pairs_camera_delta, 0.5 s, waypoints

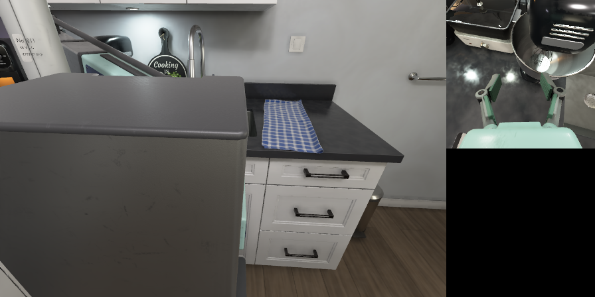R -646 -345 913, -16 18 97, 98 -9 18, 75. Base. Camera 1314, 1 -87 -50

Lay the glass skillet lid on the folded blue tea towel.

position x=+1 y=+0 z=-1 rotation rx=+0.0 ry=-0.2 rz=+0.0 | base forward=-1 left=+98 turn_left=+0.0
